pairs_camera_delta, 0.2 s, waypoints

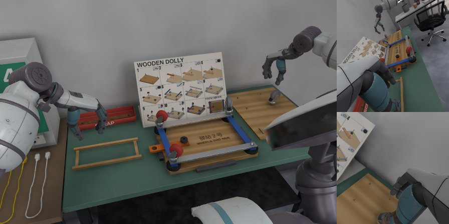R 494 -161 1281, 2 83 56, -36 -52 77, 51, tips 21 23 153, 30 94 155, 6 94 155. L -259 65 898, 3 82 57, -83 34 -45, 42, tips 21 -27 153, 29 -90 155, 5 -89 155. Base. Camera 771, -3 -82 -57

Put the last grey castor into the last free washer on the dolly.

R: position x=+22 y=+10 z=+16 rotation rx=+0.7 ry=+3.1 rz=+1.7 grip=+1 thumb thumb_x=+0 thumb_y=+1 thumb_z=+0 index index_x=+0 index_y=+0 index_z=+0 middle middle_x=+0 middle_y=+0 middle_z=+0 | L: position x=+0 y=+0 z=+0 grip=-1 thumb thumb_x=+0 thumb_y=+0 thumb_z=+0 index index_x=+0 index_y=+0 index_z=-1 middle middle_x=+0 middle_y=+0 middle_z=+0 | base forward=+0 left=+0 turn_left=+0.0
